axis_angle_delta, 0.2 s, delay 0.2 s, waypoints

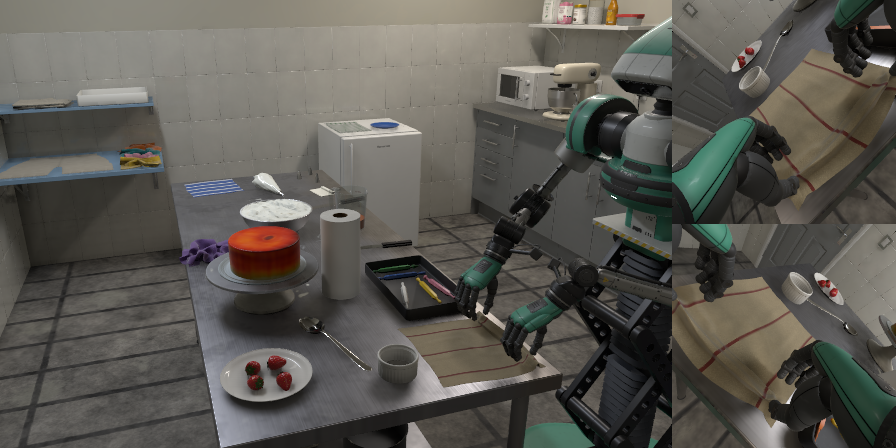R 469 -34 874, 0 0 -100, 96 27 0, 30, tips 15 24 124, 21 69 125, 4 69 125, -13 70 122, -28 71 109. L 466 152 874, 0 0 -100, -97 25 0, 30, tips 15 -24 124, 21 -69 125, 4 -69 125, -13 -70 122, -27 -72 109. Base. Camera 1200 1125 1594, -28 -90 -34, -95 30 -1

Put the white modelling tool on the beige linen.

right position: 1.1 -1.6 3.8; rotation: -0.89 0.44 0.08 0.1; gripper: 3.0; thumb: 0.0 0.0 0.0; index: 0.0 0.1 0.0; middle: 0.0 0.0 0.0; ring: 0.0 0.0 -0.1; little: 0.0 0.0 0.0
left position: 0.2 1.4 3.5; rotation: 0.01 -0.01 -1.00 5.6; gripper: 3.0; thumb: 0.0 0.0 0.0; index: 0.0 0.0 0.0; middle: 0.0 -0.1 0.0; ring: 0.0 -0.1 0.0; little: -0.1 0.1 0.1
base: 0.0 0.0 0.0
